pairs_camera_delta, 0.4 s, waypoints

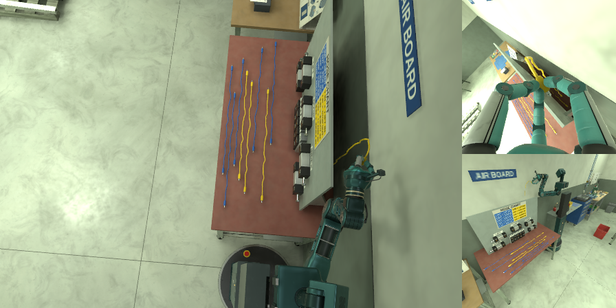R 479 28 1347, 40 -56 73, 21 83 52, 7, tips 0 -8 149, 16 9 152, -8 4 148. Base. Camera 2122, 3 -30 -95

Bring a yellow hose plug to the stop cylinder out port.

position x=-71 y=+4 z=-51 rotation rx=+13.7 ry=-10.7 rz=+8.3 grip=-7 thumb thumb_x=+1 thumb_y=+9 thumb_z=-5 index index_x=-25 index_y=-14 index_z=-16 middle middle_x=+11 middle_y=+0 middle_z=-5 | base forward=+0 left=+0 turn_left=+0.0
